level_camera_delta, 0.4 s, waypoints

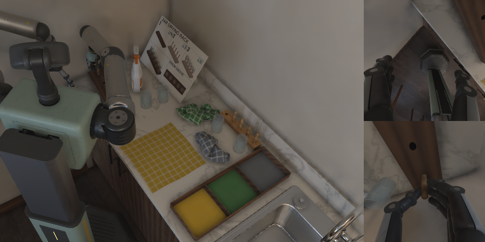R -364 1318 1479, -6 96 28, -96 2 -29, 11, tips 0 -15 145, 23 14 147, 0 14 147, -23 15 146. L -511 1226 1246, 0 100 0, 97 0 -22, 126, tips 0 76 145, 23 -74 147, 0 -74 147, -23 -74 147. Base. Camera 2320, 6 76 64, 100 -8 0

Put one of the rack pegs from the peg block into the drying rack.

R500500500500500500502t500499500i500492500m500501500r500494500 L500500500 B500500500
